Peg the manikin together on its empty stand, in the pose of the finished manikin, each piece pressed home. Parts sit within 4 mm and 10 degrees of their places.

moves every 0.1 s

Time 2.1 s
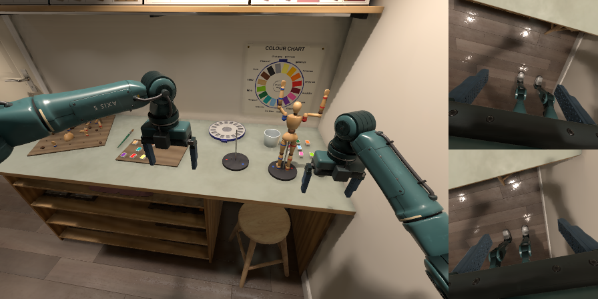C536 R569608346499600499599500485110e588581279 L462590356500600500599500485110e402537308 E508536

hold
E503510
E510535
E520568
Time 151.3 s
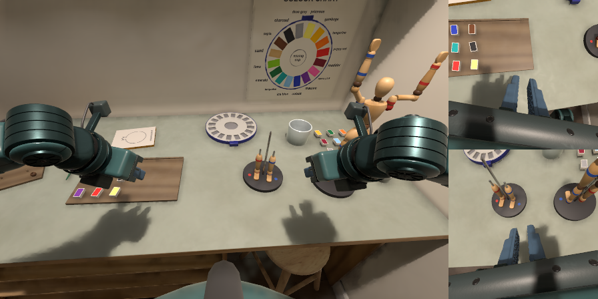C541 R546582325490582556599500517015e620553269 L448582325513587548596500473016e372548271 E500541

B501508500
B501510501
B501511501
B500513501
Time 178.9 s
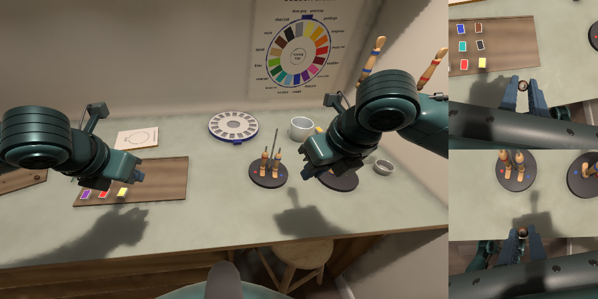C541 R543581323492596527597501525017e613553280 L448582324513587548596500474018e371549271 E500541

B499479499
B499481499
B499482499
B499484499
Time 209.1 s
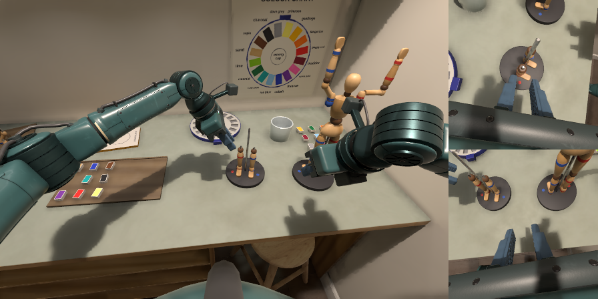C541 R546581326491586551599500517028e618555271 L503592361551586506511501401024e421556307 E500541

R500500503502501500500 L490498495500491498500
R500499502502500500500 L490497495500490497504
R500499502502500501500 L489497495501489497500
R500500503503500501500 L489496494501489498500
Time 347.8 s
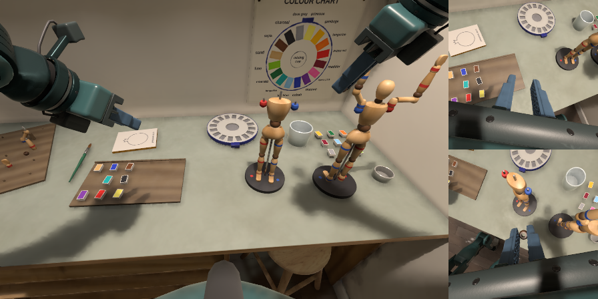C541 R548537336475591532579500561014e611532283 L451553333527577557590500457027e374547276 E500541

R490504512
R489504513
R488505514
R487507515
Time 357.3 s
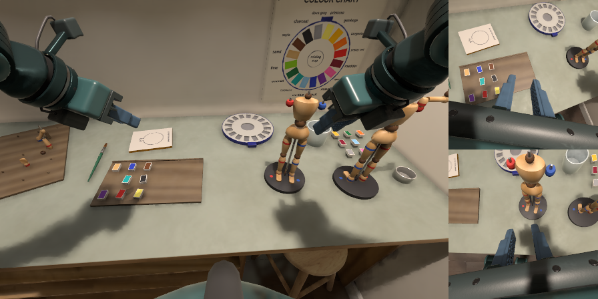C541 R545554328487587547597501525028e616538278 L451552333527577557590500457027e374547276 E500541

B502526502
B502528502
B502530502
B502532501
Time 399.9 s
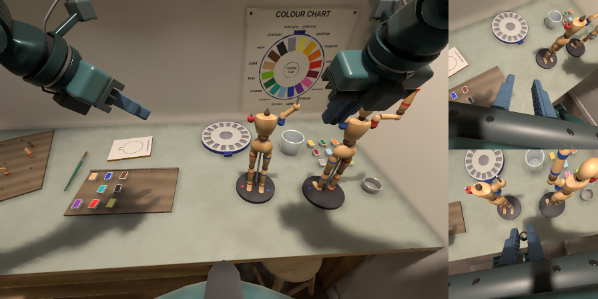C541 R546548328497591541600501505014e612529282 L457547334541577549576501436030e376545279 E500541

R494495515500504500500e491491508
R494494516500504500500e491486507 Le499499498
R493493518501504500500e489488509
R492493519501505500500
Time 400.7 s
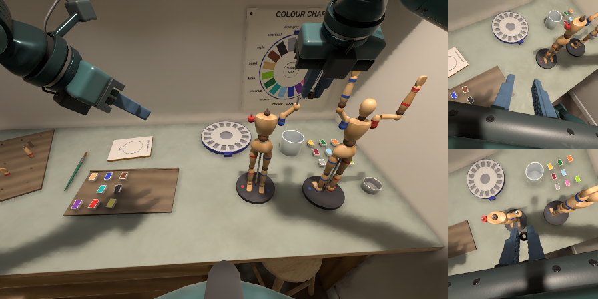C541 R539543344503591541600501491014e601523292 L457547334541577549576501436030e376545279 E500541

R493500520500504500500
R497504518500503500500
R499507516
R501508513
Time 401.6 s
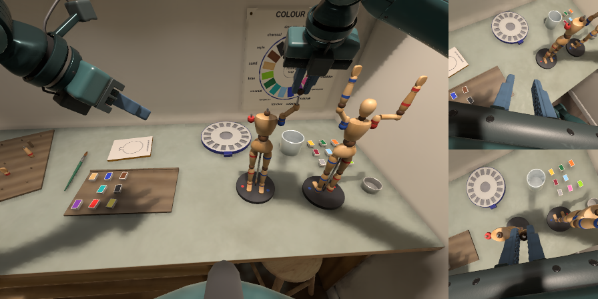C541 R539547354505591541599501487014e596524296 L457547334541577549576501435030e376545279 E500541

R500501500
R500502500
R500503501
R501502501
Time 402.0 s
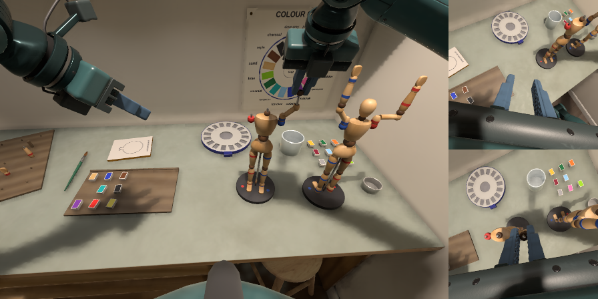C541 R539547354505591541599501487014e596525296 L457547334541577549576501435030e376545279 E500541

hold
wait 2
R499501500
R499501501
R499502501
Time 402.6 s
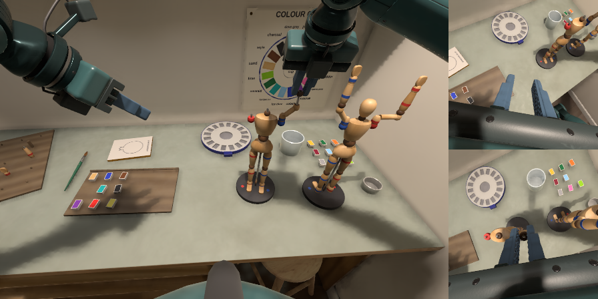C541 R539548354505591541599501487014e596525296 L457547334541577549576501435030e376545279 E500541

R500503501
R500503501
R500503500
R499503500
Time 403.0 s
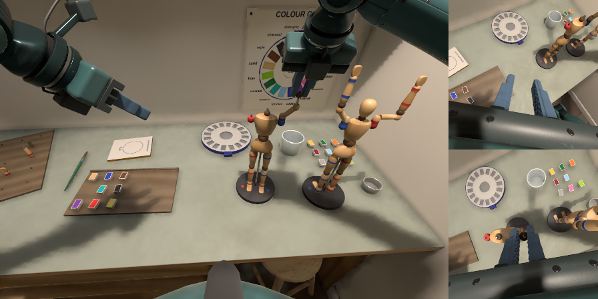C541 R538549355505591541599501487014e596525296 L457547334541577549576501435030e376545279 E500541

R500503500
hold
hold
hold
R499502500
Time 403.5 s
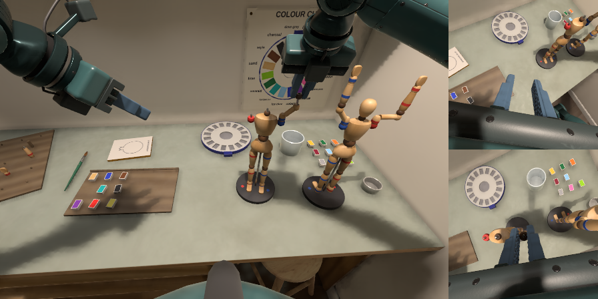C541 R538550355505591541599500487014e596526296 L457547334541577549576501435030e376545279 E500541

R500504500
R500506500
R500507500
R499506500
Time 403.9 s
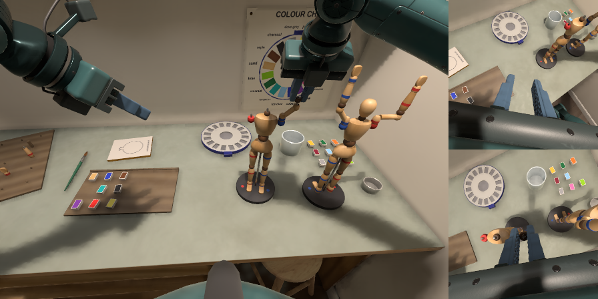C541 R539552354505591541599500487014e597527296 L457547334541577549576501435030e376545279 E500541

R499505500
R500504501
R500503501
R499502500
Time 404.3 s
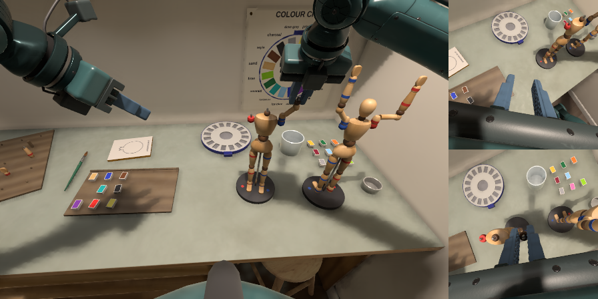C541 R539553355505591541599500487014e597528296 L457547334541577549576501435030e376545279 E500541

R499502500
R499503501
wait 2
R499501501e500497499
R500499500500500500515
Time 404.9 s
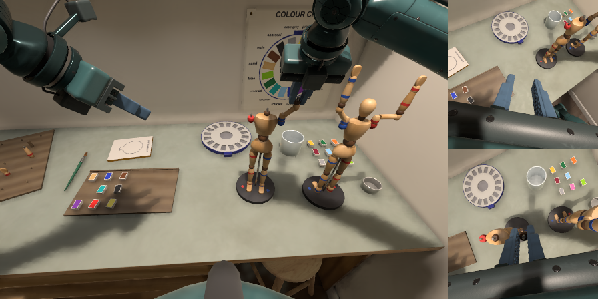C541 R538553355505591541599500487014e597527296 L457547334541577549576501435030e376545280 E500541

R500499500500500500513
hold
hold
hold
hold
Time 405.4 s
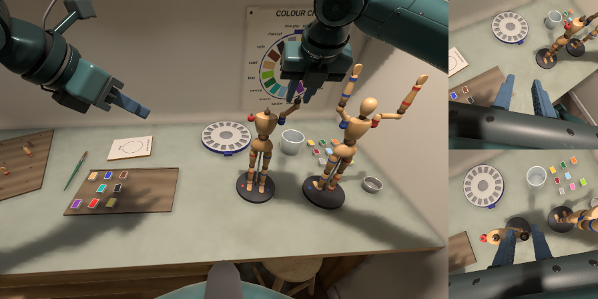C541 R538552355505591541599500487027e597526295 L457547334541577549576501435030e376545280 E500541

R500493495
R499487489
R498486483
R497490480
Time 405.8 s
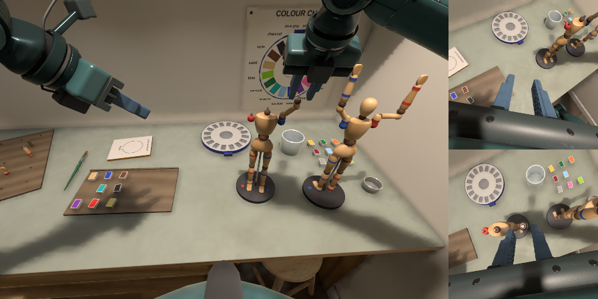C541 R538548349505591541599500487027e598524295 L457547334541577549576501435030e376545280 E500541

R497496476
R498501474500499500505
R499504473501496500500
R501505475503494500500
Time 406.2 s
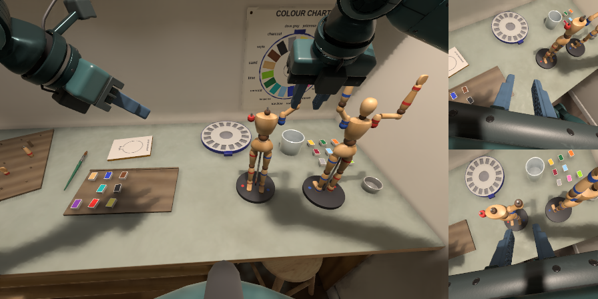C541 R537548339503590543600501491032e601524292 L457547334541577549576500435030e376545280 E500541

R503507481505491501500
R504508488506489501500
R505508491506489501500
R504507492506489501504e518506482
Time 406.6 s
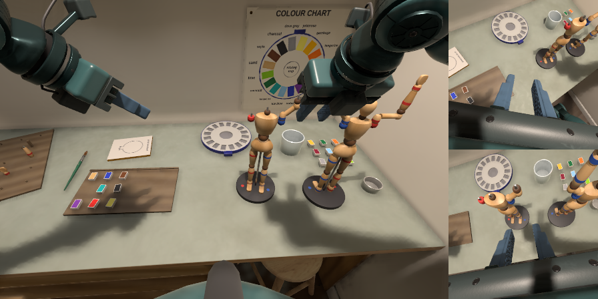C541 R539551333495586551600502506032e608528286 L457547334541577549576500435030e376545280 E500541

R504508492506489500500
R504508493505489500506
R504508494505490501500
R504507495505491501500
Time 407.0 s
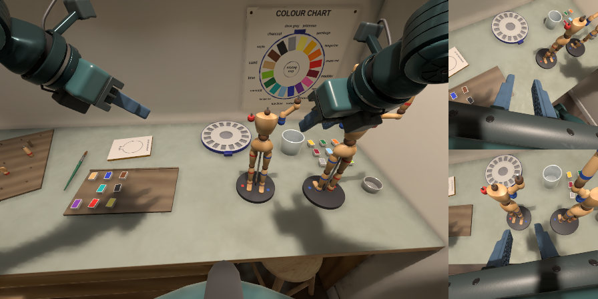C541 R540554331488582556598502520038e615531278 L457547334541577549576500435030e376545280 E500541

R503507494504492501500
R502506494504493501500
R502506495504493500500
R502505496503494500505
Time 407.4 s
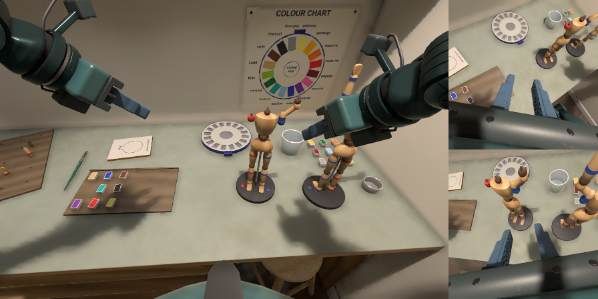C541 R541557328481578559595501531038e620534272 L457547334541577549576500435030e376545280 E500541

R501503497502496500500
hold
hold
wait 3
R500500500500500500503
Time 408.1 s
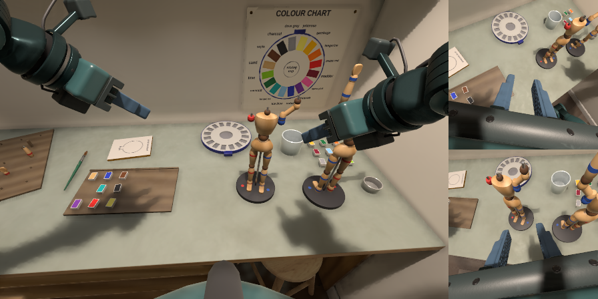C541 R541557328479577560594500534043e621535269 L457547334541577549576501435030e376545280 E500541

B500502500
R500500500500500500495 B500504500
B500505500
B500507500
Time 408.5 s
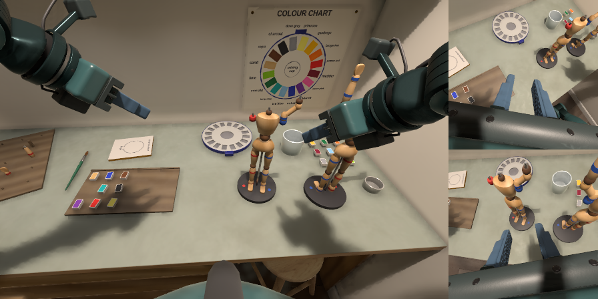C541 R541557328479577560594500534040e621535269 L457547334541577549576501435030e376545280 E500541

B500508500
B501510500
B501512501
B501514501
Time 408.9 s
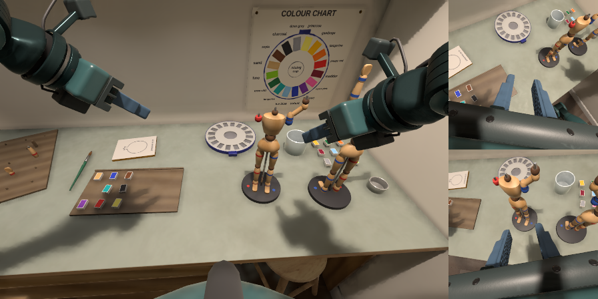C541 R541557328478577560594500534040e621535269 L457547334541577549576501435030e376545280 E500541

B500516501
B500517500
B500519500
B501520500
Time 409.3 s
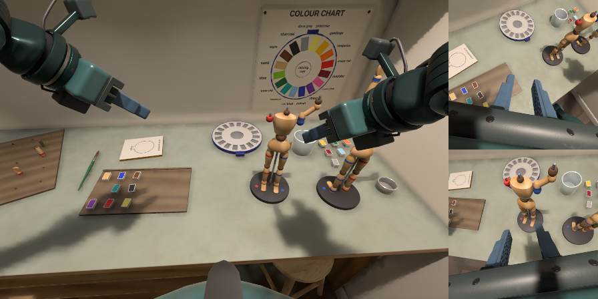C541 R541557328479577560594500534040e621535269 L457547334541577549576501435030e376545280 E500541

B501522501
B501523501
B501525501
B501526500
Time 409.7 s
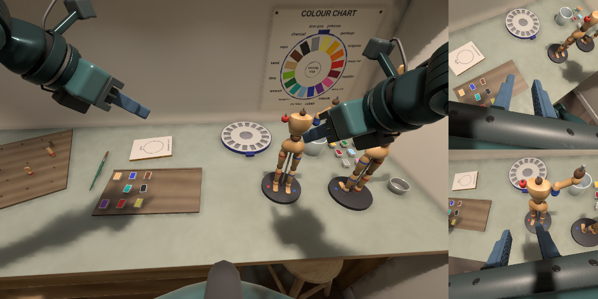C541 R541557328479577560594500534040e621535269 L457547334541577549576501435030e376545280 E500541

B501528500
B501529501
B501530501
B501531501
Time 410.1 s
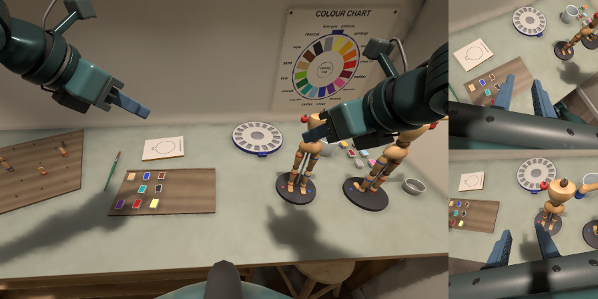C541 R541557328479577560594500534040e621535269 L457547334541577549576501435030e376545280 E500541

B501532501
B501534501
B501535501
B501536501
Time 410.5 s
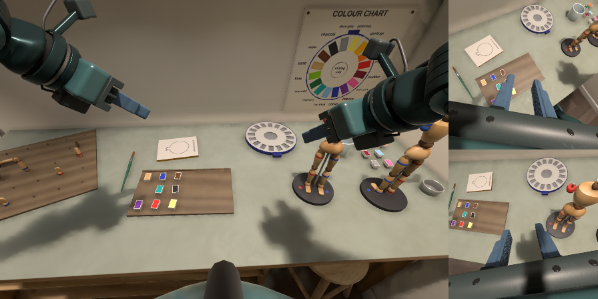C541 R541557328479577560594500534040e621535269 L457547334541577549576501436030e376545280 E500541

B501536501
B501538501
B501539501
B501539501
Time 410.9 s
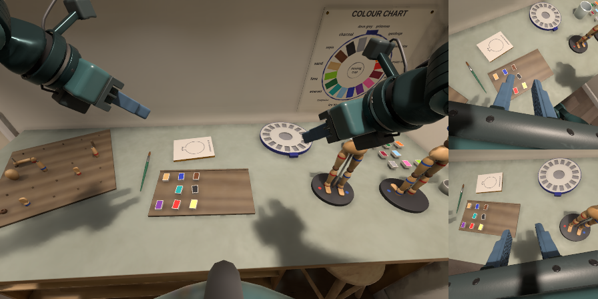C541 R541558328478577560594500534040e619535269 L457547334541577549576501435030e374545280 E500541

B501539501
B501540501
B502541501
B502542501
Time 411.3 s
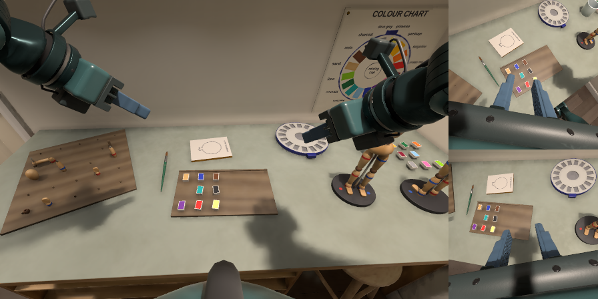C541 R541557328479577560594500534040e621535269 L457547334541577549576501435030e376545280 E500541

B501542501
B501542501
B501542501
B501542501
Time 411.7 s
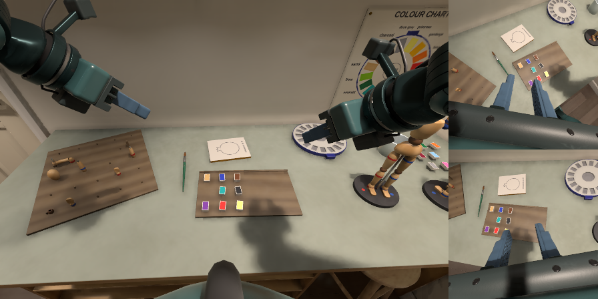C541 R541557328479577560594500534040e621535269 L457547334541577549576501435030e376545280 E500541

B501542501
B502543501
B502543501
B501542501
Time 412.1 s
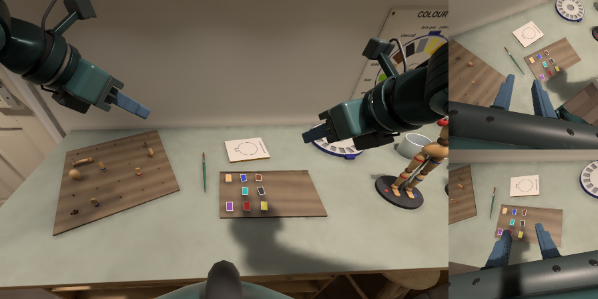C541 R541557328479577560594500534040e621535269 L457547334541577549576501435030e376545280 E500541

B501542502
B501542501
B502541501
B501541501
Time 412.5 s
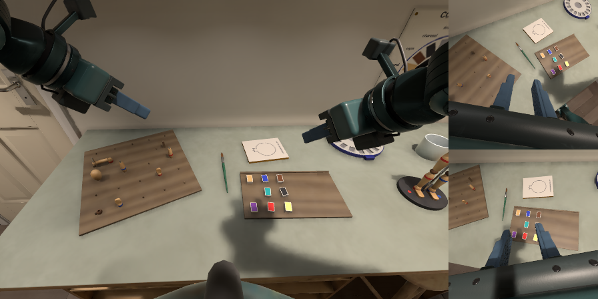C541 R541557328479577560594500534040e621535269 L457547334541577549576500435030e376545280 E500541

B501540501
B501540501
B502539501
B501539501
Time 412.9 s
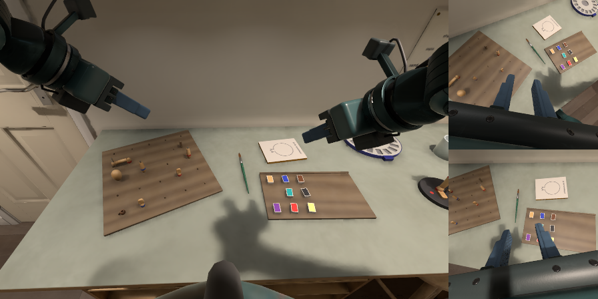C541 R541557328479577560594500534040e621535269 L457547334541577549576501435030e376545280 E500541

B501538501
B501537501
B501536501
B501535501
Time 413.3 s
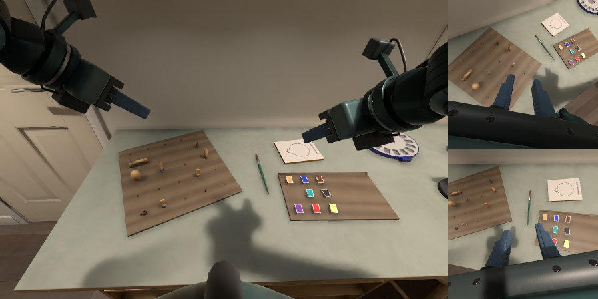C541 R541557328479577560594500534040e621535269 L457547334541577549576500435030e376545280 E500541

B501534501
B501533501
B501532501
B501530501
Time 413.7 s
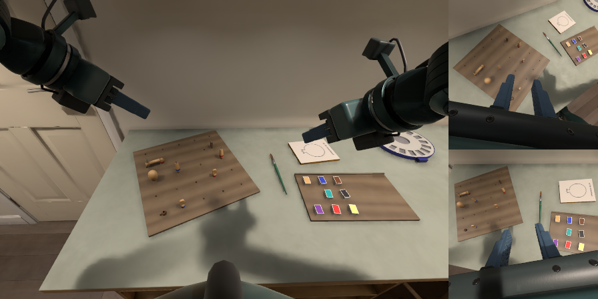C541 R541557328479577560594500534040e621535269 L457547334541577549576500435030e376545280 E500541

B501529501
B501528501
B501527500
B501525500
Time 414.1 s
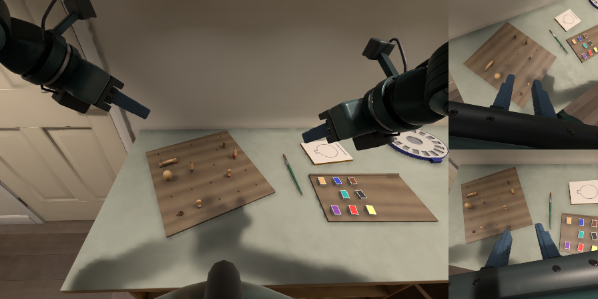C541 R541557328479577560594500534040e621535269 L457547334541577549576500435030e376545280 E500541

B501524501
B501522501
B501521501
B500519500
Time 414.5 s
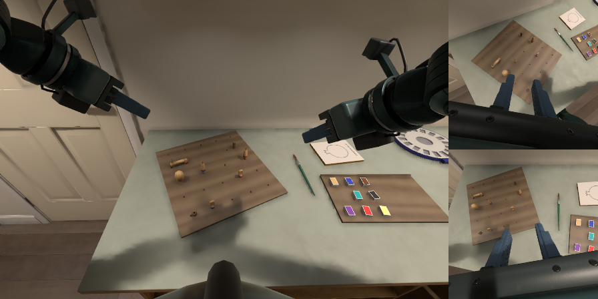C541 R541557328479577560594500534040e620535269 L457547334541577549576500435030e375545280 E500541

B500517500
B500516500
B501514501
B501513501
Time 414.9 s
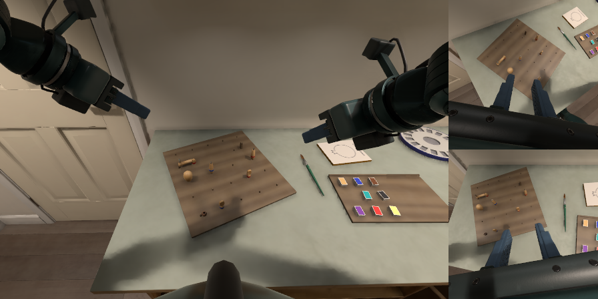C541 R541557328479577560594500534040e621535269 L457547334541577549576500435030e376545280 E500541

B501511500
B500509500
B500507500
B500505500
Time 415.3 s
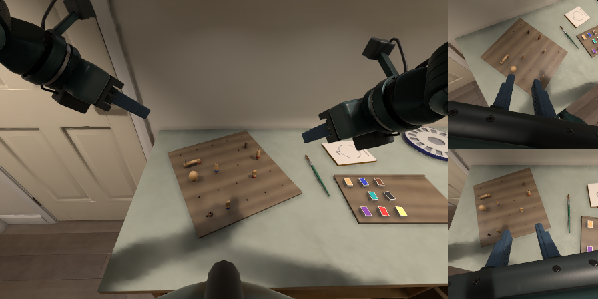C541 R541557328479577560594500534040e621535269 L457547334541577549576500435030e376545280 E500541

B500504500
hold
hold
hold
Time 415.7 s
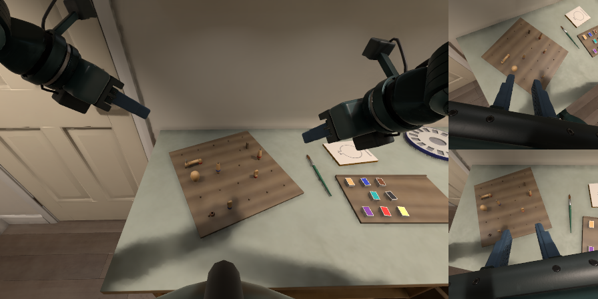C541 R541557328479577560594500534040e621535269 L457547334541577549576500435030e376545280 E500541

R493506503
R485512505500499500500
R482515507501499500500
R482515507
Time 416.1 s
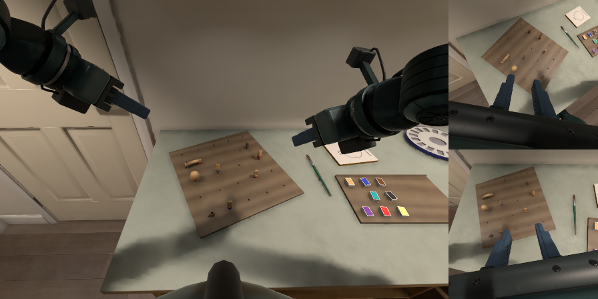C541 R537561329478577560594500535040e618537274 L457547334541577549576500436030e376545280 E500541

R482516507501499501500
R481516507500499501504
R481516507501499501500
R480517507501499500500
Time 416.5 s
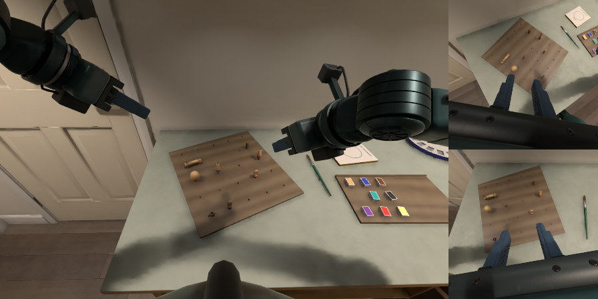C541 R529568333477576560593500536044e613540281 L457547334541577549576501436030e376545280 E500541

R478519509501498500500
R475520511
R474521511501499501500
R473522512501499501500e479510518
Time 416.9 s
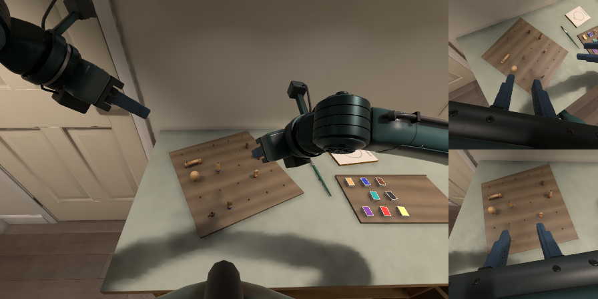C541 R518577337475576560593500537044e605545289 L457547334541577549576501436030e376545280 E500541

R472522512501498501503
R471523512501498500500
R471525511501498500497
R471526511502498501500
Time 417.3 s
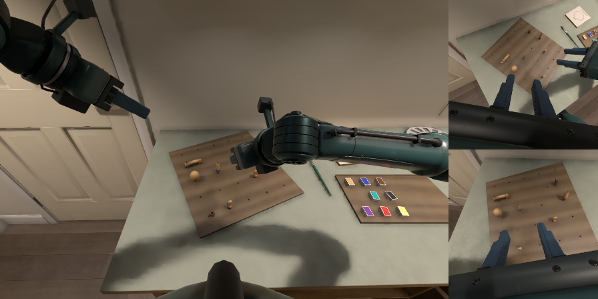C541 R508585342474575561592500539047e595550297 L457547334541577549576501436030e376545280 E500541

R472526512
R472525512501499501500
R471524511501498501500
R470524510e474512508
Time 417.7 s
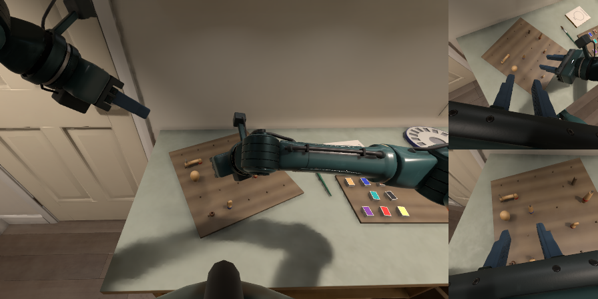C541 R494597347471573562591501542044e584558301 L457547334541577549576501436030e376545280 E500541

R472525509501498500504e474511507
R474523510e475512505
R476523508501499501500e477514503
R477521507501499501500e478512502
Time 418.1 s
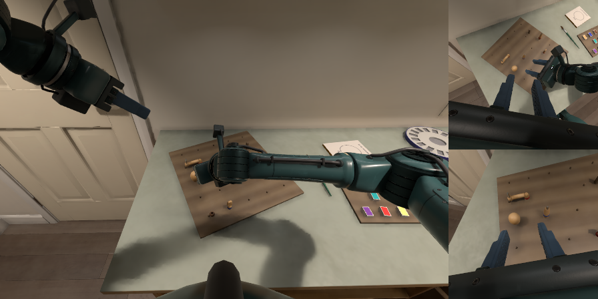C541 R483607351470573562590500543048e573563303 L457547334541577549576501436030e376545280 E500541

R478521509501499501500
R481519512501499501500
R486520513
R490520514500499500503
